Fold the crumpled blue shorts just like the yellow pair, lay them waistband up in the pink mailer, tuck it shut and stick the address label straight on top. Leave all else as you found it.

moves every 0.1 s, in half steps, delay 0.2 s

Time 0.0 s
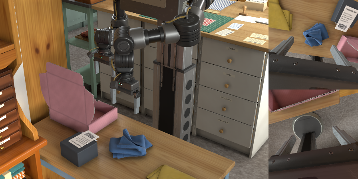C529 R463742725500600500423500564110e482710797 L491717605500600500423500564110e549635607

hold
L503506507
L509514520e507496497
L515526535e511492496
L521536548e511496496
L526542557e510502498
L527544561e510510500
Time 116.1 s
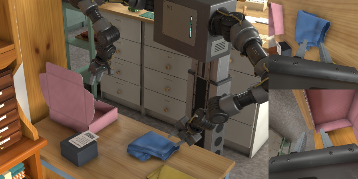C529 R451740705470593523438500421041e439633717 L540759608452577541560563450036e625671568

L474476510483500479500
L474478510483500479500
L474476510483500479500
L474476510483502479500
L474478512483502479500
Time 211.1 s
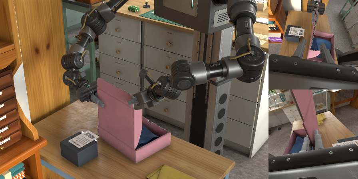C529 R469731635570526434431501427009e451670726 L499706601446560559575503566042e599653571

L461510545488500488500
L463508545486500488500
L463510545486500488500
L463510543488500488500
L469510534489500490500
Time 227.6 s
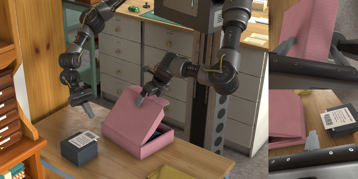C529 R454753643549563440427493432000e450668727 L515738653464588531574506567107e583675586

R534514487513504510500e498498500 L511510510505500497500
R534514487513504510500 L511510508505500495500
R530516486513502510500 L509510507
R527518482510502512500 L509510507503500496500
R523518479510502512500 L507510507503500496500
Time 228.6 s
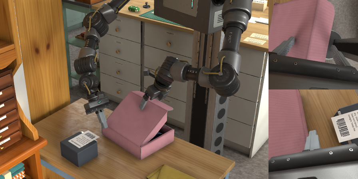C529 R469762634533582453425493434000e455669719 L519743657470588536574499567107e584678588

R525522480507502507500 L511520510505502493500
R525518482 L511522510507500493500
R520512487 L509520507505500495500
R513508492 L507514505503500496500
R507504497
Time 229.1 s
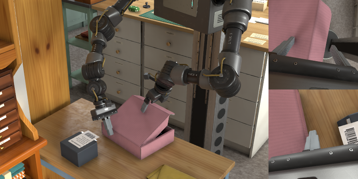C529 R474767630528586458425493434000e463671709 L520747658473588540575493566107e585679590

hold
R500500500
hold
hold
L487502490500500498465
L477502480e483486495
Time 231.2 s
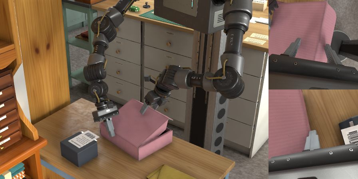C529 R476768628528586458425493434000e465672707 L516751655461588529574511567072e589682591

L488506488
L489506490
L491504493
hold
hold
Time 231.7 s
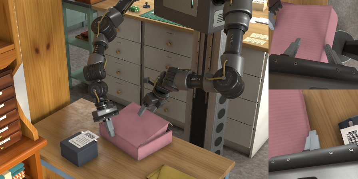C529 R476768628528586458425492434000e465671707 L513752652459587527574514566073e589682591

hold
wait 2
L500500502502500498500
L501500506505500495500
L504500511507500491500
L506500513510502487500
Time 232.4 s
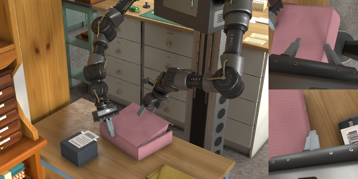C529 R476768628528586458425492434000e465672707 L513752652460587527573513567072e589682591

L506500515512502486500
L506498513512500488500
L512496514507500493500
L516496515
L516498515498500502500
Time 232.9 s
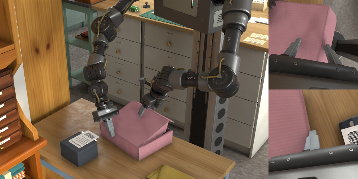C529 R476768628528586458425493434000e465672707 L514752655469588536574499567072e584681592

L513498510
hold
L502500502
hold
hold
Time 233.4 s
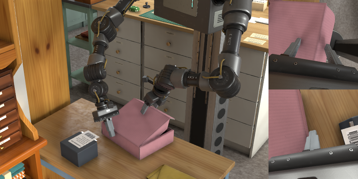C529 R476768628528586458425493434000e465672707 L517751658469588536574499567072e586682592

L514498512500502500538
L525496522502502498500
L520498517
hold
L498498498495500505500
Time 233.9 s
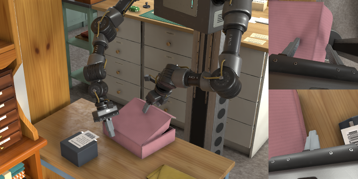C529 R476768628528586458425493434000e465672707 L520751661470588537575498566086e587682592

L495496495491500509500
L496498497493500507500
hold
hold
hold
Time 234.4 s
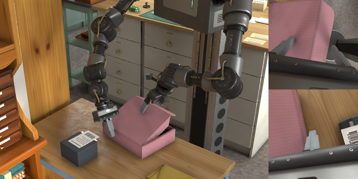C529 R476768628528586458425493434000e465672707 L520750660466588533575505566110e588683593

hold
L502500500500500502500
L500502498497498504500
L501506496495498505500
L499508494493498507500
L497508491
L495504491497500504500
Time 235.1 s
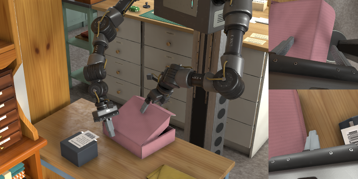C529 R476768628528586458425493434000e465672707 L520751660463588531574508567110e590684593

L491502491
L491502493
L489502492e490494497
L491502493498500502500e491492495
L489502490e494496497
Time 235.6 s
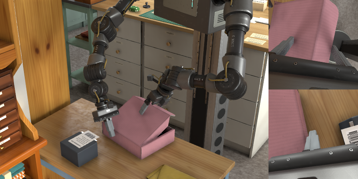C529 R476768628528586458425493434000e465672707 L518752658460587528574512567110e592684593

L491502491498500502500
L493504495495500503500
L494506497495500507500
L492508497493500509500
L493508495493500509500
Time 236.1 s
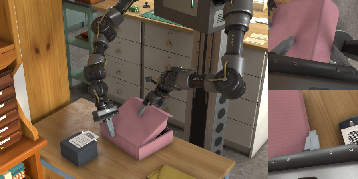C529 R476768628528586458425493434000e465672707 L516752656459587526574515566110e591684593

L491510495493500507500
L489510492495500507500
L489508492495498505500
L489508490497498504500
L489508492498500502500
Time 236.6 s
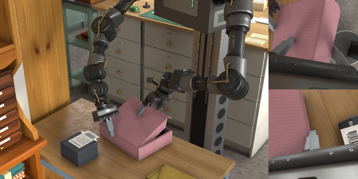C529 R476768628528586458425492434000e465671707 L514754654452585521572525565110e594686594

L491508493
L491506493500500500500
L491506491
L491508493
L491508493
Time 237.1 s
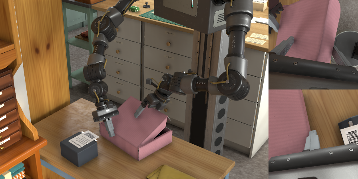C529 R476768628528586458425492434000e465671707 L512756652450585518571529564110e595686595

L493506493
L493506493503500496500
L493508493505500495500
L493508493
L495508495
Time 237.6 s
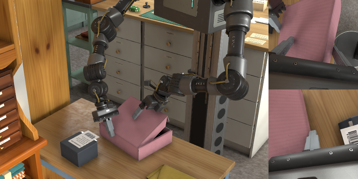C529 R476768628528586458425492434000e465671707 L510757650450584518571529564110e594686595

L497506495
hold
hold
L500504500503498496500
hold
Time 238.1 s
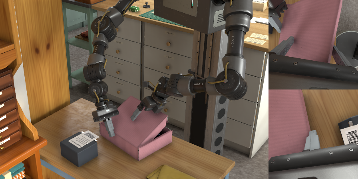C529 R476768628528586458425492434000e465671707 L508757649450585519572527564110e592686594

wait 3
L500508498503498496500
L500510498
L501512496505498495500
L499512496507498491500
L501514496508498489500
L502514500508498487500
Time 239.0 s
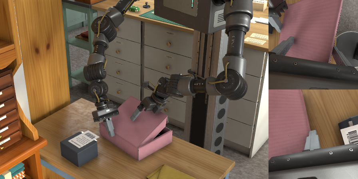C529 R476768628528586458425492434000e465671707 L508757649450584519571527565110e593686595

L504512503510498489500
L502512502510498489500
L502512502510500487500
L502510500510500487500
L502512502510500489500
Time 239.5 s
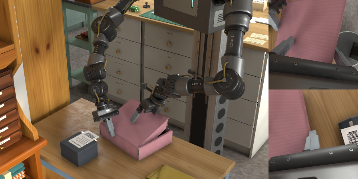C529 R476768628528586458425492434000e465672707 L508759649454586522572521566110e591686595

L502510502509500491500
L502508502507500491500
L502506502507500491500
L504508503
hold
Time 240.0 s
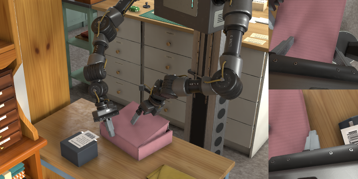C529 R476768628528586458425492434000e465672707 L509760649459587527573514567110e588685594

hold
hold
hold
hold
L504504503503500494500
L504504503505500495500
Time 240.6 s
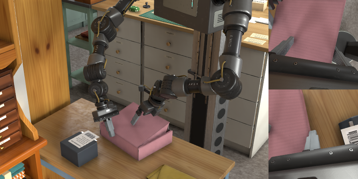C529 R476768628528586458425492434000e465672707 L509760649460587528573512567110e588685594

L507506505505500493500
L509508507505500493500
L509508507507500491500
L509508509
L507508507507500491500
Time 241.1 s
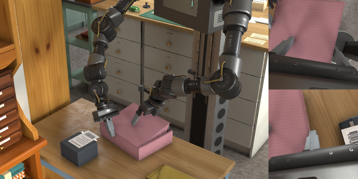C529 R476768629528586458425493434000e465672707 L509761650461588529573510568110e587685595

L507508507507500491500
L507508507507502491500
L507508507507502491500
L507510509507500491500
L507510507508500489500
